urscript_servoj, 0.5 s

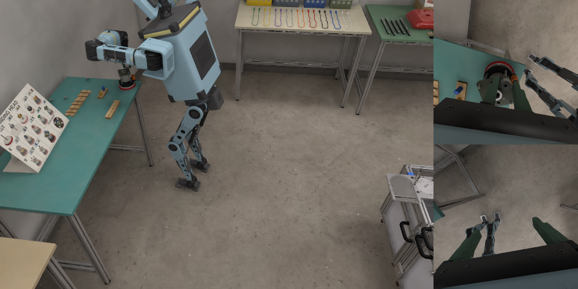R joints -11 117 19 135 98 -64 54, 330 -332 992, 0 1 -100, 0 -100 -1, 110. L joints 112 12 -103 100 -88 78 -166, 414 -6 949, 0 0 -100, -96 -28 0, 29. Torso joints 467. Base. Camera -827 1626 2107, 25 -67 -70, -94 -34 -2
servoj([-0.1961, 2.0428, 0.3289, 2.3577, 1.7176, -1.1132, 0.9499]) # right
rq_move(0) # right
servoj([1.9623, 0.2087, -1.7915, 1.7509, -1.5436, 1.3570, -2.9007]) # left
rq_move(188) # left
set_torso([0.467])
set_base([0.000, 0.000, 0.0000])

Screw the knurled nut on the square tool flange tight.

servoj([-0.1950, 2.0423, 0.3288, 2.3580, 1.7177, -1.1137, 0.9497]) # right
servoj([1.9643, 0.2083, -1.7929, 1.7506, -1.5413, 1.3557, -2.2913]) # left
